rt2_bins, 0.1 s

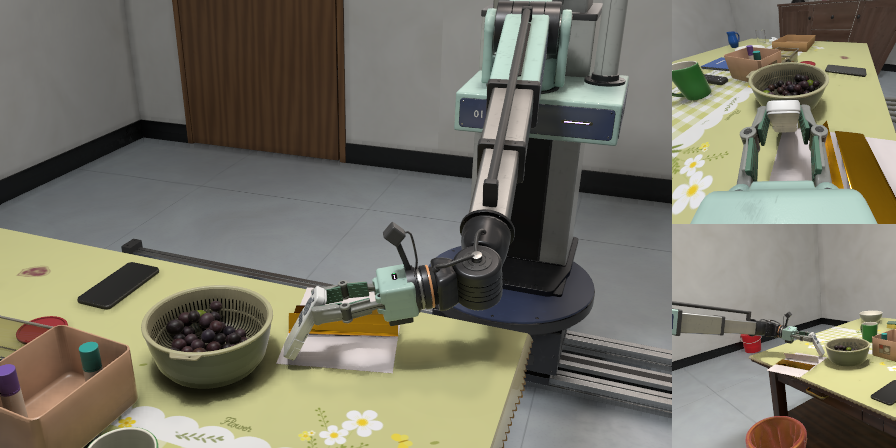R 885 -131 97, 42 -89 -16, -90 -43 0, 38. Camera 1691 247 637, -83 -36 -42, -39 92 -2

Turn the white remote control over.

0 128 128 126 129 128 128 160
